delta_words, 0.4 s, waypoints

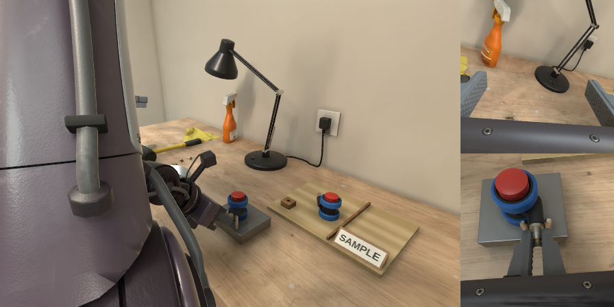R -20 353 458, 54 71 45, 64 0 -77, 9. L -317 171 891, 93 16 32, 36 -32 -88, 110. Base. Camera 415, -1 39 92, 100 2 0

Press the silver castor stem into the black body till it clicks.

R right 0 tipaway 0 open 18 L right 0 B500500500
